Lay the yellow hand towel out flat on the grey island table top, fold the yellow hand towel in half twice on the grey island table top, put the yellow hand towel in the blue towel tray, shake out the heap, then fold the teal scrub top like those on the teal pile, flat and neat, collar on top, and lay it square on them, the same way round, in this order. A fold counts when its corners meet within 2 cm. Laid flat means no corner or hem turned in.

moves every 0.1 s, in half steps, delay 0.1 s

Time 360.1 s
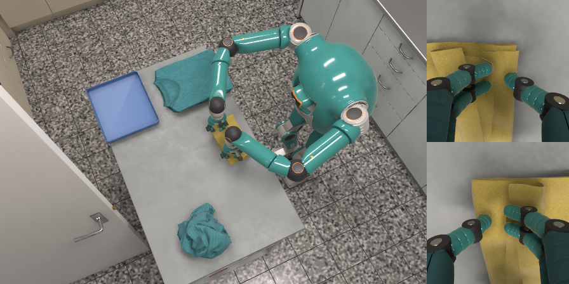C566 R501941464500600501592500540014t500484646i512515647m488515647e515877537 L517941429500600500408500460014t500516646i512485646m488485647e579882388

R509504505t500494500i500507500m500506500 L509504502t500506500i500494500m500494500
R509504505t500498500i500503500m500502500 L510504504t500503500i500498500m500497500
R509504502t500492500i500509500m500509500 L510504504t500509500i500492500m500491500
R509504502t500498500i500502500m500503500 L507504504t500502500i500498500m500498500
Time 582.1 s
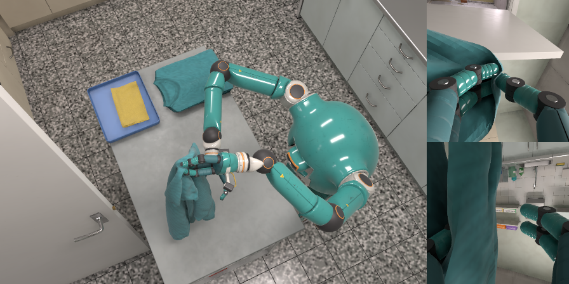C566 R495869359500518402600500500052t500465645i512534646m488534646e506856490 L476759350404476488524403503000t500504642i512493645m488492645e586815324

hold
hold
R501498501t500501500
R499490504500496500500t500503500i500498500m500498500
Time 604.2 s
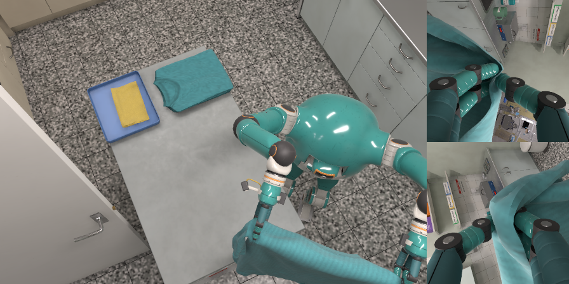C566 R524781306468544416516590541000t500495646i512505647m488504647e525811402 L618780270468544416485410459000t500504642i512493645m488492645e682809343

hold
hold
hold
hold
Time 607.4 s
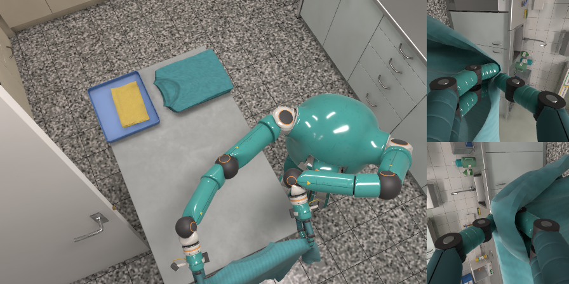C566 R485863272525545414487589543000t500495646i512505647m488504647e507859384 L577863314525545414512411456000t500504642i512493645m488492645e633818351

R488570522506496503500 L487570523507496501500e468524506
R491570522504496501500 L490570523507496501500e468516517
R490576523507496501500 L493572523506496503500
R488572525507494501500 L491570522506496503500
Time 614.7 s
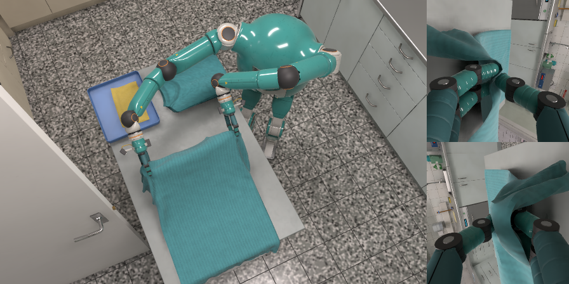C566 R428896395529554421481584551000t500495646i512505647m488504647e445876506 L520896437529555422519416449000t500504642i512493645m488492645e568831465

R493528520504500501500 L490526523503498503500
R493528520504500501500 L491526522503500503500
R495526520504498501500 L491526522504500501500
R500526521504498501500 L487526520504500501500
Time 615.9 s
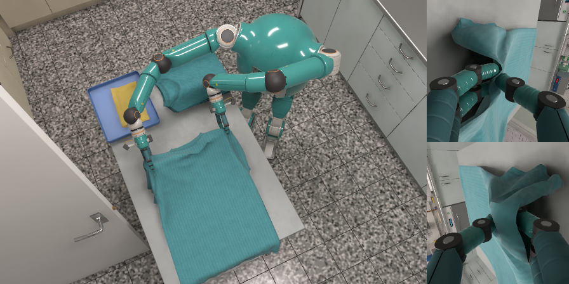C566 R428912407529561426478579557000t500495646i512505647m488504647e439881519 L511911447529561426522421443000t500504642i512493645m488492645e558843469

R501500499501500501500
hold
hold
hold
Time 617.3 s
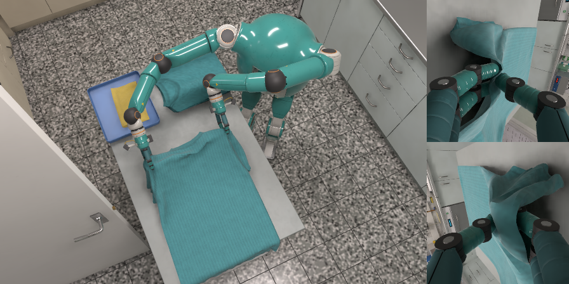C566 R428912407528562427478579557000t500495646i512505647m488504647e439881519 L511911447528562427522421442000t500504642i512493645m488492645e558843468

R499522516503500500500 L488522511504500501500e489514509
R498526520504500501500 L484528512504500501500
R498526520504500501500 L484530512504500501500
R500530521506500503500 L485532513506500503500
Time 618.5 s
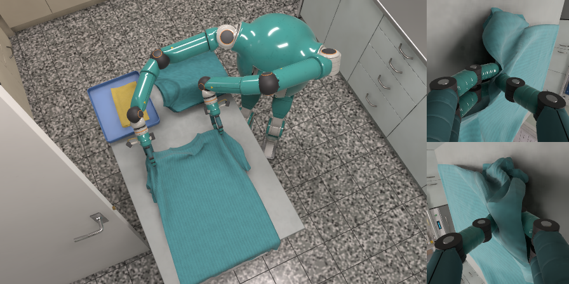C566 R428924416527566430476575562000t500495646i512505647m488504647e436884527 L504924452526567431524426437000t500504642i512493645m488492645e553853472

B497497500
B490490500
B481482500
B474476500
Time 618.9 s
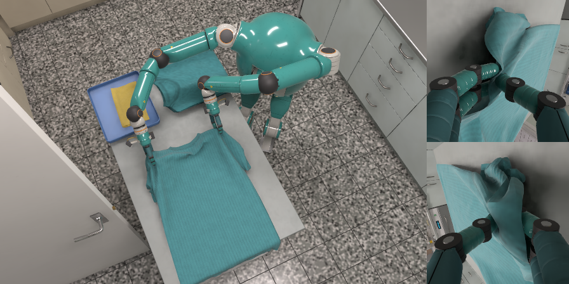C566 R426924420527567430476574562000t500495646i512505647m488504647e434884532 L503924456526568431524426437000t500504642i512493645m488492645e551852477

B473476500
B478480500
B488488500
hold
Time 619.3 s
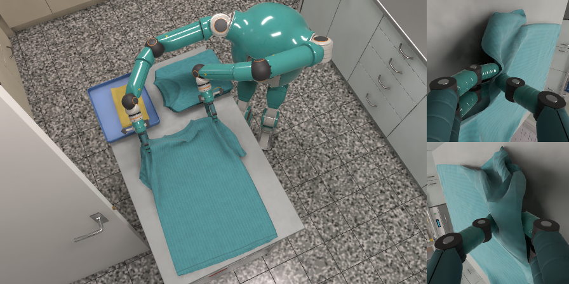C566 R421924433527566430476575562000t500495646i512505647m488504647e429884544 L497924470526567431524426437000t500504642i512493645m488492645e546852489

hold
hold
hold
hold
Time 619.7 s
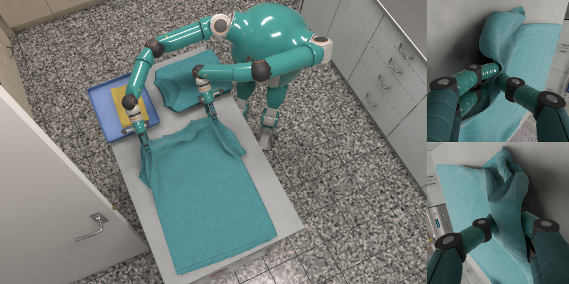C566 R421924432527566430476575562000t500495646i512505647m488504647e430884543 L498924468526567431524426437000t500504642i512493645m488492645e546852488

hold
hold
hold
hold
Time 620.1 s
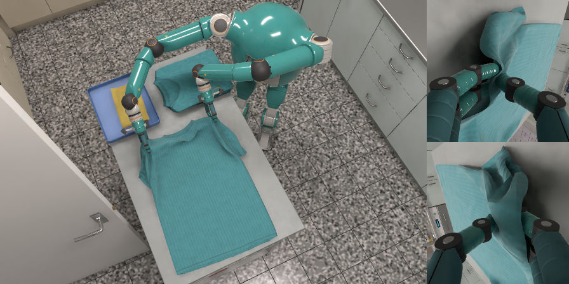C566 R421924432527566430476575562000t500495646i512505647m488504647e430884543 L498924469526567431524426437000t500504642i512493645m488492645e546852488

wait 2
R497500500 L500500503
R487500505501500501500 L504500514
R475500510 L507500528501500501500
R467502516504500501500 L509502532504500501500
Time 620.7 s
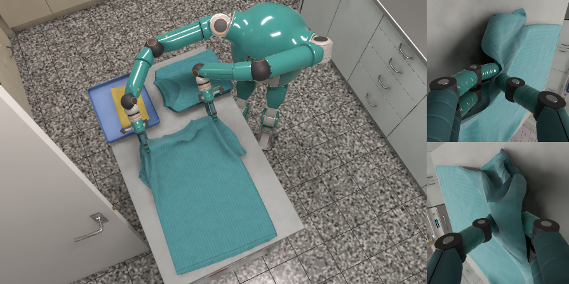C566 R418924433526567431476574563000t500495646i512505647m488504647e430884543 L498924472526568431524426437000t500504642i512493645m488492645e546852489

R467502516 L511502532
R468500514503500503500 L511502532
R472504513503500503500 L511504532503500500500
R482518505504500501500 L509518519504500501500
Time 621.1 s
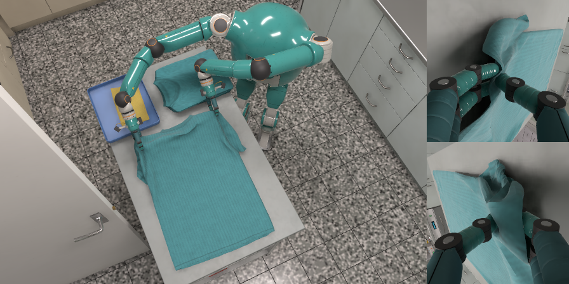C566 R411925436526569432475572565000t500495646i512505647m488504647e430883543 L501925479526569433524428435000t500504642i512493645m488492645e546851489

R494532497506500503500 L506532503506498503500
R501540493506500503500 L504540496506498503500
R504538493506500503500 L503538494506500503500e500516494
R504540496506500503500 L503540497507502501500
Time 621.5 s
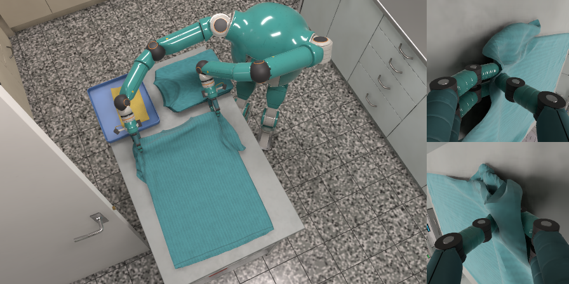C566 R411933435525572436474569567000t500495646i512505647m488504647e431886539 L502932479525572436526431432000t500504642i512493645m488492645e546855487

R503536497506500503500 L504536496506500503500
R501528499 L503526497504500501500
hold
L500500500
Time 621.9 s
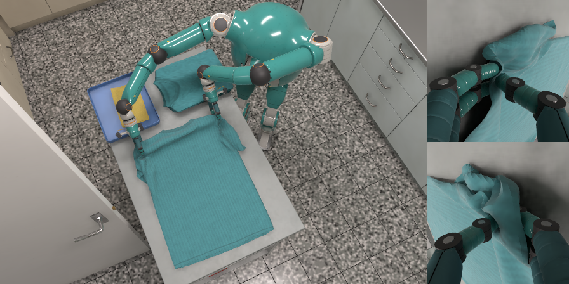C566 R411938435524574437473567569000t500495646i512505647m488504647e433888537 L502937478524574438526433430000t500504642i512493645m488492645e547858486

hold
hold
hold
hold
R500500500
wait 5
R496508504 L499508504
R491514510 L496514510
R488516513 L495518512
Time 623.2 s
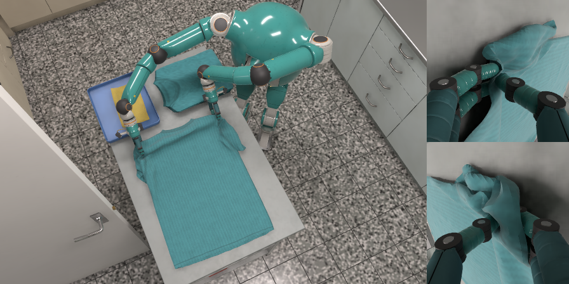C566 R411939436524574437473567569000t500495646i512505647m488504647e433888537 L502939479524574438526433430000t500504642i512493645m488492645e546859487

R489514512 L495516512
R495510506 L498510509
hold
hold
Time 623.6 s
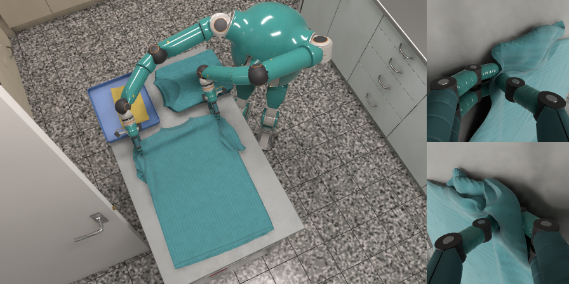C566 R409941437524574437473567569000t500495646i512505647m488504647e433889538 L501941481524574438526433431000t500504642i512493645m488492645e545861488

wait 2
R500498500t500520488i500483491m500484492 Lt500487493i500512494m500513494
R500496500t500511494i500491495m500492496 Lt500497498i500504498m500505497
Rt500493499i500507499m500508500 L500500500499500501500t500514503i500490501m500490501
R499498501t500497500i500503500m500503500 L499498501t500511503i500493501m500494501
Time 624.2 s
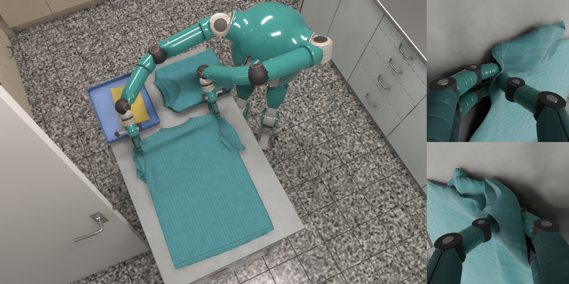C566 R409941437524574437473567569000t500494645i512506647m488505646e432889538 L501941481524574438527433431000t500507643i512492645m488491645e545861488

R494498513t500488500i500511499m500513500 L496498510t500519503i500485501m500485501
R487496529t500494500i500505500m500506500 L493496520t500507501i500494501m500494501
R485496535t500489500i500511500m500512500 L491498525t500507500i500493500m500493500
R485496535t500497500i500503500m500503500 L491498522t500503500i500496500m500496500
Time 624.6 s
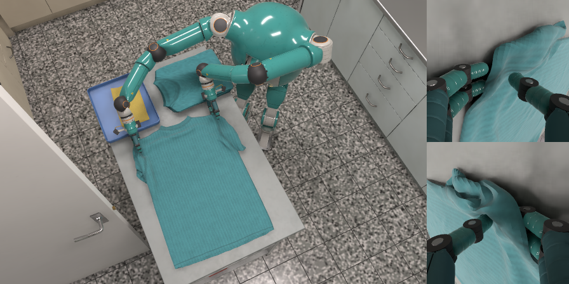C566 R407940442524574437473567569014t500484645i512515646m488515647e431888543 L500941484524574437527433431024t500521645i512480646m488480647e544861491

R485498532t500492500i500509500m500508500 L491498522
R486496530t500496500i500504500m500503500 L493496520t500504500i500496500m500496500
R490486529501500501500t500493500i500508500m500507500 L495488517501500501500
R493476526t500497500i500505500m500504500 L499478513504500501500t500504500i500496500m500496500
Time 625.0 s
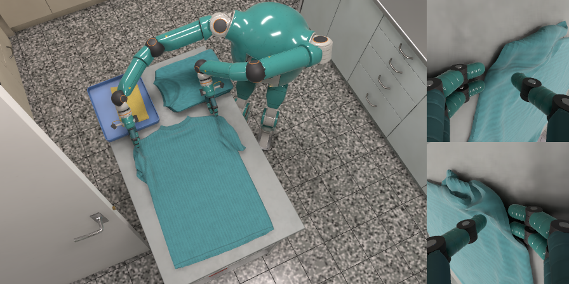C566 R404939449524575438473567570027t500477646i512521647m488521647e429887549 L498939488524574438527433431033t500526645i512476646m488476646e543861493

R498472523503500500500t500494500i500507500m500506500 L502472510t500503500i500496500m500495500
R500476521504500501500t500496500i500504500 L502472510503500500500t500504500i500496500m500494500e503476500
R497476521504500501500t500494500i500505500m500506500 L501474511501500501500i500496500m500496500
R497472521m500504500 L502472510504500501500t500504500i500496500m500496500
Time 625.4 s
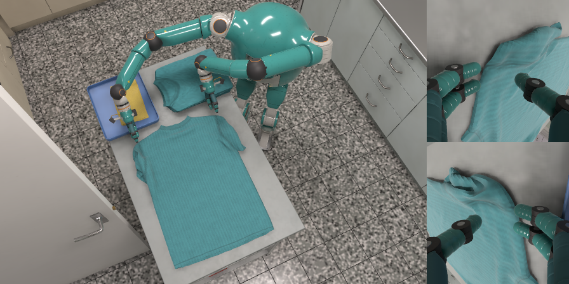C566 R403934453523576439472565571038t500472646i512527647m488527647e427883553 L498934490523576439527435429041t500529645i512472646m488471647e543858493

R503448511504500501500t500492500i500508500m500508500 L506450500506498503500t500507500i500493500m500494500
R511428502509500502500t500497500i500504500m500504500 L512430489507498504500t500504500i500496500m500497500
R517414496510500504500t500490500i500511500m500511500 L515418487509500502500t500510500i500490500m500490500
R520416499510500504500t500497500i500504500m500504500 L516418485509500502500t500504500i500496500m500496500e533444473
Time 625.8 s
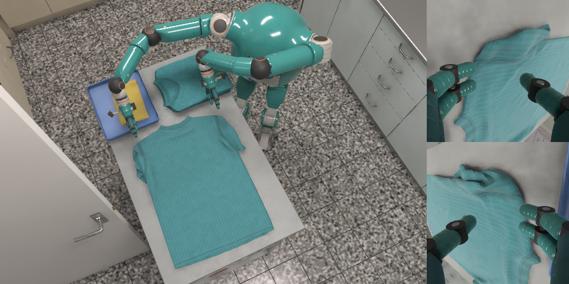C566 R404921455522579442472561574050t500466646i512533647m488533647e426877555 L500922490522579443529439427051t500535645i512466646m488466646e546850489

R520416499509500502500t500489500i500510500m500510500 L513418485509500502500t500511500i500489500m500489500
R520418499509500502500t500496500i500503500m500503500 L512416487509500502500t500503500i500496500m500497500e536444481
R520418499509498502500t500489500i500511500m500511500 L512414487509500502500t500511500i500489500m500489500e536436493
R517424499509498502500t500488500i500512500m500512500 L514420488509500502500t500511500i500489500m500489500
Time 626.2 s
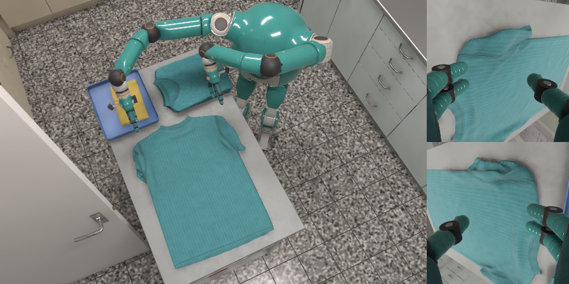C566 R409902455520584449470555578069t500456646i512542647m488542647e427867552 L503902487519584449530445422070t500544646i512457646m488457647e556835483

R510448498t500490500 L510448492e524462500
R506492500
hold
hold
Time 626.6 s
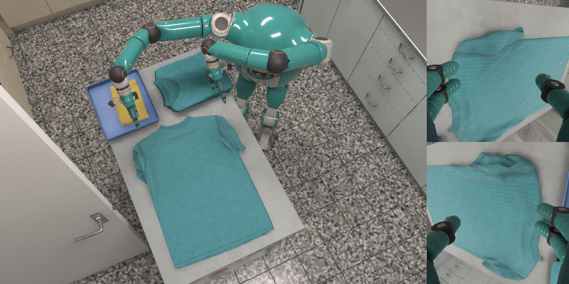C566 R411895455519585450470553579089t500446646i512552647m488552647e428865551 L504896486519585451530447421089t500554646i512448646m488448647e560830483

hold
hold
R500504497
L499502499
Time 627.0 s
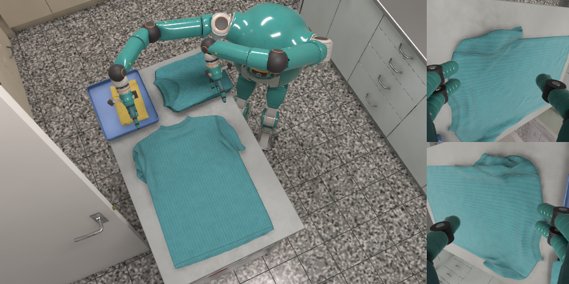C566 R411895455519585450470553579089t500446646i512553647m488553647e428865550 L505896486519585451531447421090t500554646i512447646m488447647e559830483

L501502499
hold
L500500500
R500502500
B500501499
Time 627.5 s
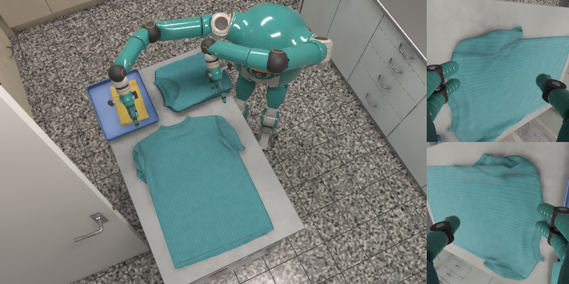C566 R411895455519585450470553579089t500446646i512553647m488553647e428865550 L505896486519585451531447421090t500554646i512447646m488447647e559830483

B501503498
B502505495
B503508492
B504511489
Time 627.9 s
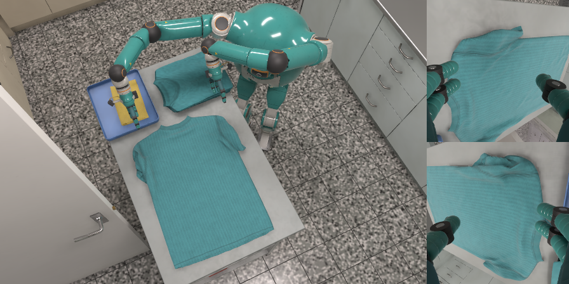C566 R411896456519585450470553579089t500446646i512553647m488553647e429865551 L505896486518585450530447421090t500554646i512447646m488447647e560830482

B506514487
B507517485
B507520482
B508522479
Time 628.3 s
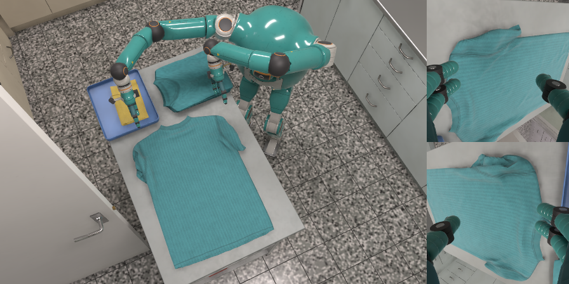C566 R412896457517585449474553580089t500446646i512553647m488553647e434865552 L507896483516585450526447419090t500554646i512447646m488447647e562830477

B509524477
B510526475
B511529473
B512531471
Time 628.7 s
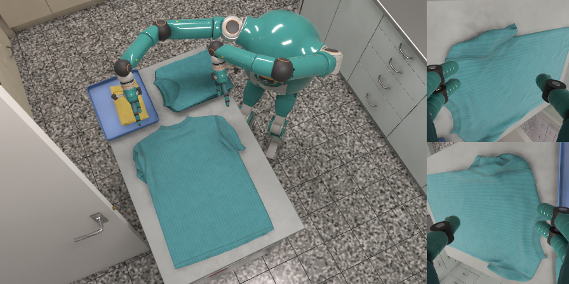C566 R413896461513585448480553582089t500446646i512553647m488553647e443865554 L510896480513585449521447418090t500554646i512447646m488447647e565830470

B513532470
B513534468
B514535467
B515536466
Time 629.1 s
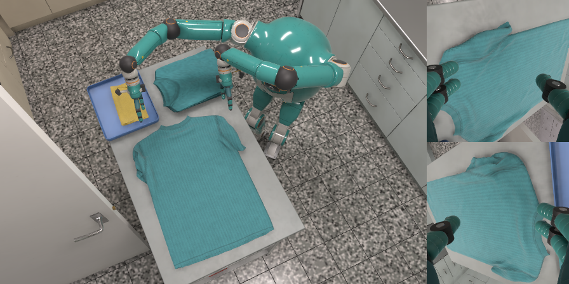C566 R416896465508585447487553584089t500446646i512553647m488553647e455865555 L514896476508585448513447416090t500554646i512447646m488447647e568830460

B515537465
B515539463
B515539463
B516539463
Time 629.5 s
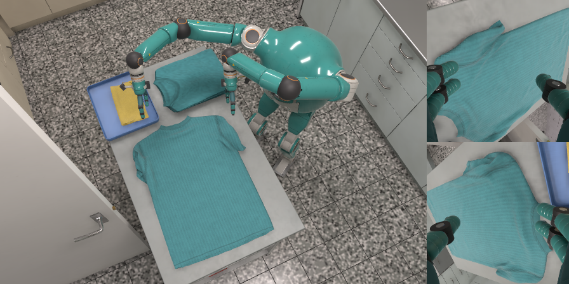C566 R420896470503585447496553584089t500446646i512553647m488553647e468865555 L518896470502585447504447415090t500554646i512447646m488447647e570830448

B516539463
B516540462
B516540462
B515539463
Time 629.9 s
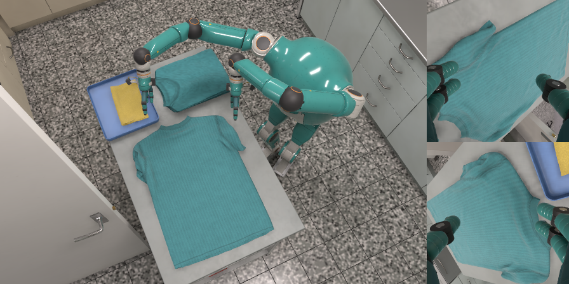C566 R424896474497585447506553584089t500446646i512553647m488553647e481865554 L522896463496585447494447415090t500554646i512447646m488447647e570830436

B515538464
B515537465
B515537466
B514536467
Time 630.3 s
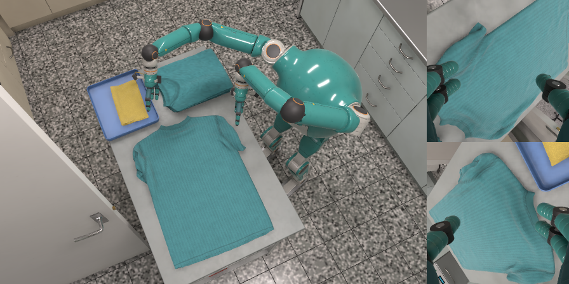C566 R428896478491585447515553583089t500446646i512553647m488553647e494865551 L524896456490585448485447417090t500554646i512447646m488447647e570830424

B513534468
B512532469
B512530471
B511528473
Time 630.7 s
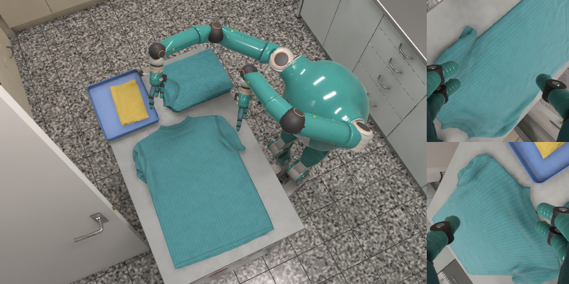C566 R432895481486585448522553582089t500446646i512553647m488553647e502865548 L526896451486585449478447418090t500554646i512447646m488447647e569830416

B510526475
B509524477
B509522479
B508520482
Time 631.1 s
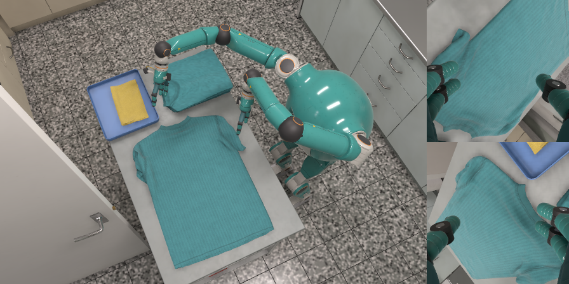C566 R436896483482585450529553580089t500446646i512553647m488553647e512865544 L527896445482585450471447420090t500554646i512447646m488447647e566830407

B506517485
B505514487
B504511489
B503508492
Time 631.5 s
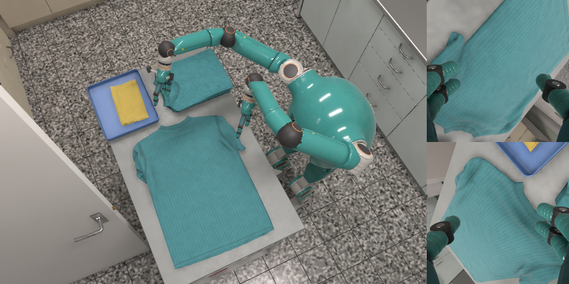C566 R438896484480585451532553578089t500446646i512553647m488553647e516865542 L527896442480585451468447421090t500554646i512447646m488447647e566830403

B502506495
hold
hold
hold
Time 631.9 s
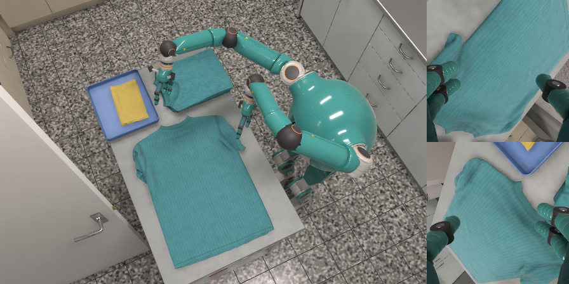C566 R439896484479585451533553578089t500446646i512553647m488553647e517865541 L528896441479585451467447422090t500554646i512447646m488447647e565830401

hold
hold
hold
R500504500 L500504500
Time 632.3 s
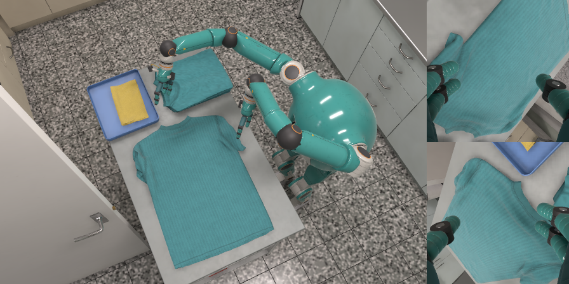C566 R439896484479585451533553578089t500446646i512553647m488553647e517865541 L528896441479585451467447422090t500554646i512447646m488447647e565830401

R499522499501500499500e494520500 L500518500501500499500e477542487
R499542499e490544502 L499536499e458584475
R499556499501500496500e489560503 L497550497500500497500e451608477
R497548500e493558507 L497550500e460602485
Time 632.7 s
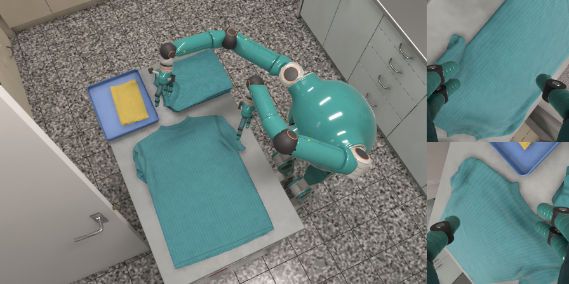C566 R439903484480585452534552578089t500446646i512553647m488553647e516873542 L527902441480586452466448421090t500554646i512447646m488447647e558845397

R501552501e495560509 L501552501e467596492
R501540501e498554509 L501544501e477574495
R500534500499500501500e497548506 L500538500e487550499
R500534500e497546506 L500536500e493538499
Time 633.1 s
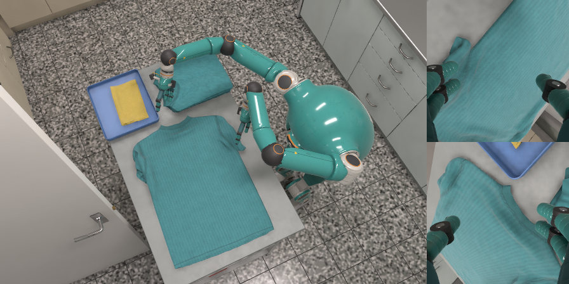C566 R439913484481585452534552578089t500446646i512553647m488553647e515885543 L527912441480585452466448422090t500554646i512447646m488447647e553862396

R501536501e497548506 L500538500e493538499
R503532500499500501500e499544504 L501534501499500501500e494534500
R500522500e499536504 L501526501e497526500
R500510500500500503500e496530499 L503514500500500503500e500520500
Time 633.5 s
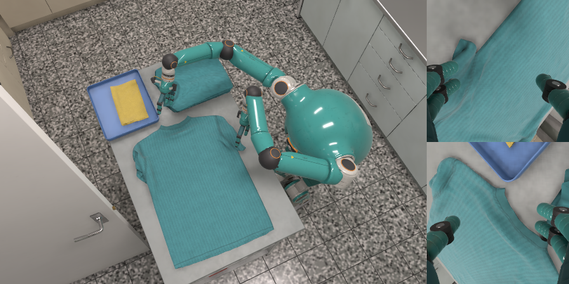C566 R439920484480585451534553578089t500446646i512553647m488553647e514894544 L527920441480585452466447422090t500554646i512447646m488447647e551869396

hold
hold
hold
R500504500
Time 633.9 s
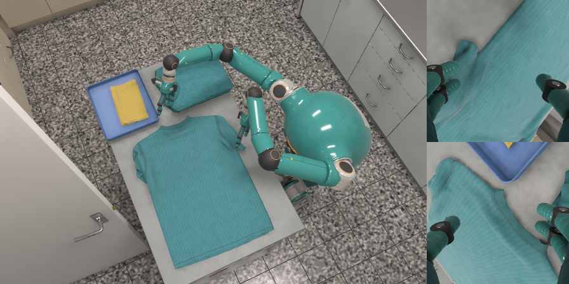C566 R439920484479585451533553578089t500446646i512553647m488553647e514896544 L528920441478585452467447422090t500554646i512447646m488447647e552870396

Rt500501500i500499500m500499500 Lt500499500i500501500m500501500
R522500496503504497500 L507500474503506497500e504480469
R555498490505514494500t500502500m500500499 L522496434505514494500t500498500e516450420
R577496486508520491500t500503500i500499500m500499500 L532494408508520491500t500497500i500502500m500502500e531432391
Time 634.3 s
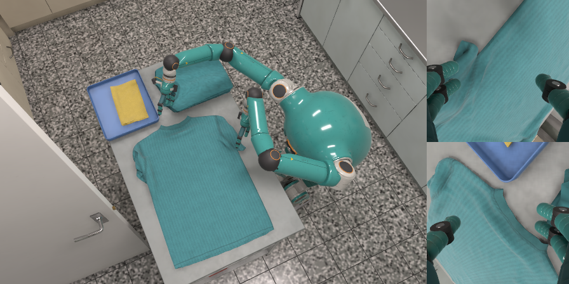C566 R442920484479586453536552578088t500447646i512552647m488552647e517893547 L529921438478586453464448422088t500553646i512448646m488448647e553865388

R583496486509522490500t500508500i500495500m500495500 L536496403509522490500t500493500i500505500m500505500e535450384
R582498487509522490500t500502500i500498500m500497500 L535498405509520490500t500498500i500503500m500503500
R583498486508520491500t500509500i500492500m500491500 L534498406508520488500t500491500i500508500m500508500
R584498485508520491500t500499500i500498500m500498500 L532496405508522488500t500501500i500502500m500502500e542508382
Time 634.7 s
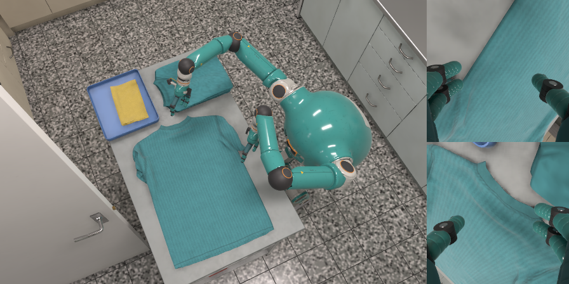C566 R460920481477590463552544573080t500452646i512549647m488549647e527884554 L536920417477590463448456426080t500549646i512451646m488451647e560860362

R584496487509522490500t500505500i500493500m500494500 L529492402509522490500t500495500i500506500m500506500
R586496489508522488500t500496500i500501500m500502500 L528492404508520491500t500503500i500498500m500498500
R584496487508522488500i500501500m500501500 L531494406508520491500i500499500m500499500
R583496486509520490500t500498500i500502500 L532496408507522490500t500502500
